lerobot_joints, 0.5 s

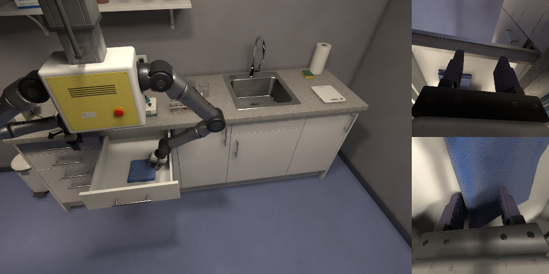R joints 5 45 -88 109 9 -34 85, 94 -114 793, 2 50 -87, 2 87 50, 55. L joints -6 64 -52 140 28 -81 -24, 176 273 959, 0 0 -100, 100 -3 0, 50. Torso joints 541. Base. Camera -859 -267 1864, 73 -13 -68, -17 -98 0
{"right_j1.pos": 5.0, "right_j2.pos": 45.1, "right_j3.pos": -88.1, "right_j4.pos": 108.7, "right_j5.pos": 9.3, "right_j6.pos": -34.1, "right_j7.pos": 85.4, "right_grip.pos": 58, "left_j1.pos": -6.0, "left_j2.pos": 63.7, "left_j3.pos": -52.1, "left_j4.pos": 139.9, "left_j5.pos": 28.0, "left_j6.pos": -80.9, "left_j7.pos": -24.3, "left_grip.pos": 53, "t1.pos": 541.3, "forward.pos": 0.0, "left.pos": 0.0, "turn_left.pos": 0.0}

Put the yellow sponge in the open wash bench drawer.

{"right_j1.pos": 5.0, "right_j2.pos": 49.3, "right_j3.pos": -87.3, "right_j4.pos": 116.4, "right_j5.pos": 10.2, "right_j6.pos": -38.1, "right_j7.pos": 85.6, "right_grip.pos": 58, "left_j1.pos": -5.9, "left_j2.pos": 63.6, "left_j3.pos": -52.1, "left_j4.pos": 139.8, "left_j5.pos": 28.0, "left_j6.pos": -80.9, "left_j7.pos": -24.3, "left_grip.pos": 53, "t1.pos": 541.4, "forward.pos": -0.1, "left.pos": 0.0, "turn_left.pos": 0.0}
